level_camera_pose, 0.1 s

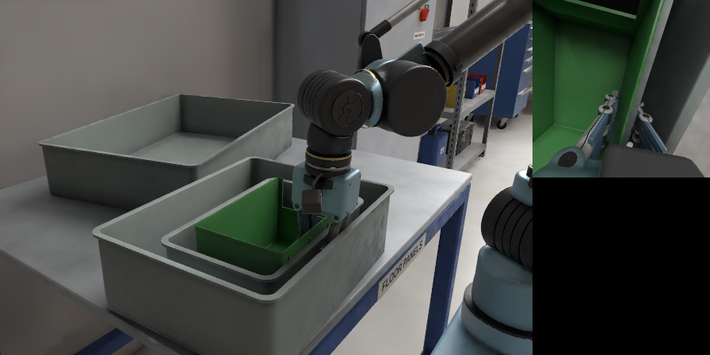R 82 388 641, -3 100 2, 84 4 -54, 16. Camera 448, 0 36 93, 100 0 0
R520597410497600502584504446016

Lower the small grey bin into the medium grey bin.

R520596410
